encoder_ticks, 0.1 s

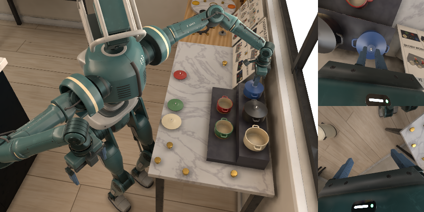R joints 43 93 -10 126 -67 115 -140, 275 -381 379, 0 0 -100, 0 100 0, 110. L joints -56 121 21 64 125 -66 15, 465 570 189, 0 0 -100, -48 88 0, 24. Torso joints 457. Base. Camera 737 -598 1216, -41 52 -75, 78 63 1
2543,3102,1931,3481,1282,3357,453,110,1416,3424,2285,2778,3471,1302,2221,24,457,0,0,2048

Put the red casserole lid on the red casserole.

2543,3103,1931,3481,1283,3357,453,110,1522,3374,2237,2861,3412,1287,2247,24,457,0,0,2048
